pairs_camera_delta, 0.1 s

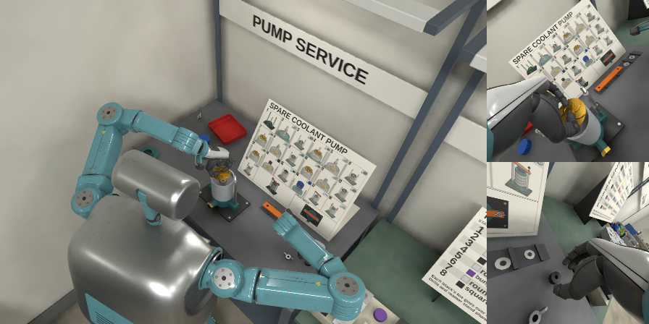R 231 335 1297, -3 65 76, 97 21 -14, 44, tips 15 18 124, 24 76 126, 7 77 125. L -79 40 1339, 6 74 67, -82 42 -39, 7, tips 19 -31 106, 18 -62 108, 6 -45 63. Base. Camera 1240, 3 -65 -76

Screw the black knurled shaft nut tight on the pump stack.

R: position x=+0 y=+0 z=+0 grip=+1 thumb thumb_x=+0 thumb_y=+0 thumb_z=+0 | L: position x=+3 y=-1 z=+26 rotation rx=+0.2 ry=-0.1 rz=-0.3 grip=-7 thumb thumb_x=+0 thumb_y=-7 thumb_z=-3 index index_x=+2 index_y=+9 index_z=-4 middle middle_x=+0 middle_y=+0 middle_z=+0 | base forward=+0 left=+0 turn_left=+0.0
